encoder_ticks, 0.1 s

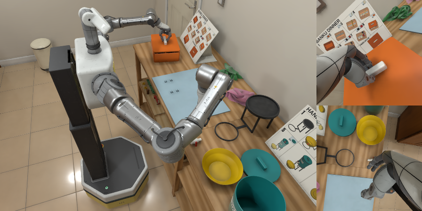R joints 54 83 -33 107 -82 95 -28, 539 -313 1134, 36 64 -68, -23 -64 -73, 68, tips 12 8 134, 26 93 136, 7 93 135, -11 43 71. L joints 14 76 -9 101 74 -59 8, 604 566 974, 1 -1 -100, -98 18 -1, 15, tips 16 -33 134, 25 -64 135, 7 -64 135, -12 -47 60. Torso joints 735. Base. Camera 83 -1002 1919, 20 66 -72, 96 -28 0
2657,2992,1678,3265,1111,3128,1735,68,12,8,134,26,93,136,7,93,135,-11,43,71,2202,2916,1950,3199,2884,1373,2138,15,16,-33,134,25,-64,135,7,-64,135,-12,-47,60,735,0,0,2048

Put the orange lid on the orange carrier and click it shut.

2656,2992,1678,3265,1111,3128,1735,68,11,8,134,26,93,136,7,92,135,-11,43,71,2201,2915,1950,3199,2883,1375,2138,0,14,-54,127,24,-55,132,6,-55,130,-11,-46,60,735,0,0,2048
